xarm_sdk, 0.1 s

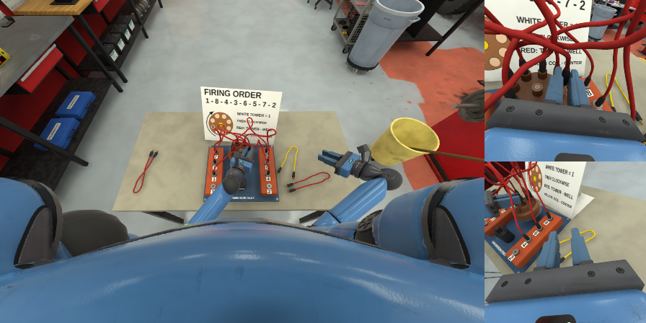R 432 -349 223, 66 61 -44, 68 -73 0, 23. L 502 -33 152, 90 -36 -25, -38 -93 0, 14. Base. Head 0 63. Camera 92 1 832, 45 0 -89, 0 -100 0
right.set_servo_cartesian([432.1, -349.3, 223.0, 179.8, -63.7, 43.3])
right.set_gripper_position(206)
left.set_servo_cartesian([502.3, -33.2, 152.3, -179.6, -75.3, -22.5])
left.set_gripper_position(124)
base.move(0.0, 0.0, 0.0)
head.move(0.0, 63.0)

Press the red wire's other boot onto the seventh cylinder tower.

right.set_servo_cartesian([432.8, -349.9, 222.7, 179.9, -63.7, 43.2])
left.set_servo_cartesian([504.0, -33.8, 142.5, -179.5, -75.2, -22.7])
left.set_gripper_position(3)
base.move(0.2, -0.1, 0.0)
